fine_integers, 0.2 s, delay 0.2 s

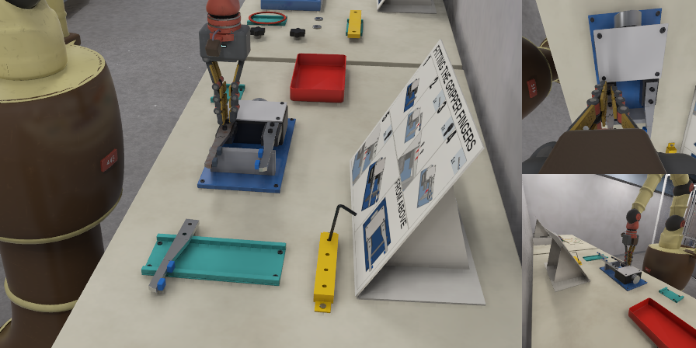R 450 75 90, 0 -1 -100, 98 19 0, 8. Base. Camera 984 -1097 691, -32 80 -50, 93 36 -1
45024,7538,8955,19933,24214,-57,765,0,0,0

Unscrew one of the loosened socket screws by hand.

44677,7419,8908,12057,29034,-112,542,14,-19,0
